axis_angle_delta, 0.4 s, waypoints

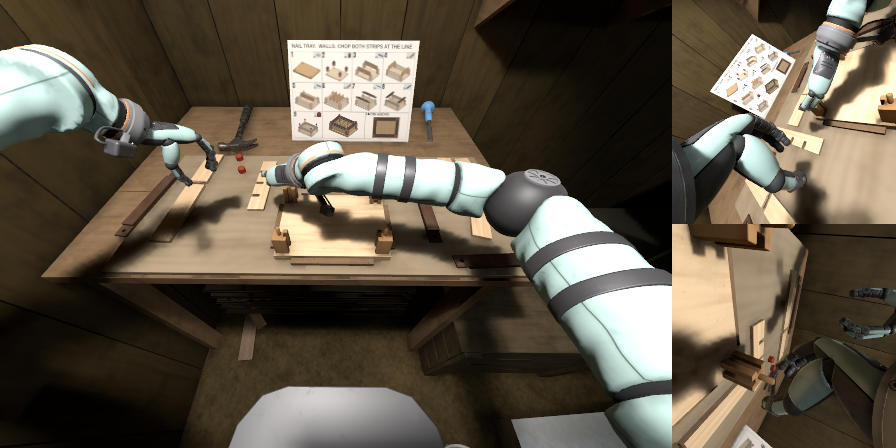R 587 123 109, 79 2 -61, -4 100 -2, 40, tips 12 13 105, 17 65 105, 3 66 105. L 510 269 181, 0 0 -100, -87 50 0, 40, tips 13 -13 104, 18 -66 106, 4 -65 105. Base. Head 1 42. Camera 153 3 464, 64 1 -77, 1 -100 0

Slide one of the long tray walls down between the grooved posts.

right position: 0.0 0.0 0.5; gripper: 4.2; thumb: 0.1 -0.3 0.0; index: 0.1 0.3 0.0; middle: 0.0 0.2 0.0
left position: 0.0 0.0 0.0; thumb: 0.0 0.0 0.0; index: 0.0 0.1 0.0; middle: 0.0 0.0 0.0
base: 0.0 0.0 0.0
head: 0.1 0.0
